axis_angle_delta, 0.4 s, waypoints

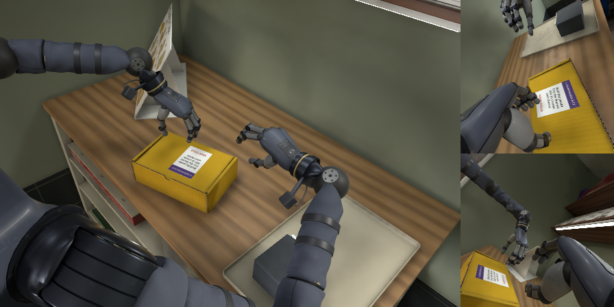R 551 -212 1086, 26 74 -62, 21 58 79, 43, tips 15 18 124, 24 76 126, 6 76 126, -10 41 66, -21 39 59. L 587 18 1023, -1 6 -100, -22 97 6, 56, tips 15 -13 124, 21 -85 126, 4 -85 125, -12 -84 121, -27 -87 109. Base. Camera -72 -450 1653, 69 31 -66, 44 -90 3

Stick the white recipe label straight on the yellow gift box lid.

right position: 0.0 0.0 -0.1; gripper: 4.3; thumb: 0.0 0.0 0.0; index: 0.0 0.1 0.0; middle: 0.0 0.0 0.0; ring: 0.0 0.0 0.0; little: 0.0 0.0 0.0
left position: 0.5 5.8 1.0; rotation: -0.65 -0.17 0.74 7.4; gripper: 4.8; thumb: 0.0 -0.7 -0.1; index: 0.0 0.6 0.0; middle: 0.0 0.3 0.0; ring: 0.0 0.5 0.0; little: 0.0 0.6 0.0
base: 0.0 0.0 0.0
